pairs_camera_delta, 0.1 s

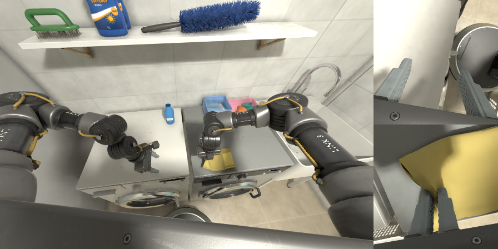R 112 185 700, 4 60 80, 99 -12 4, 8. L -147 188 600, 36 51 78, 12 80 -58, 63. Base. Head 5 50. Camera 1006, 0 -64 -77

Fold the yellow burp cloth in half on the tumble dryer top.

R: position x=+13 y=-11 z=-10 rotation rx=-0.5 ry=-3.8 rz=+3.2 grip=+1 | L: position x=+0 y=+0 z=+0 | base forward=+0 left=+0 turn_left=+0.0
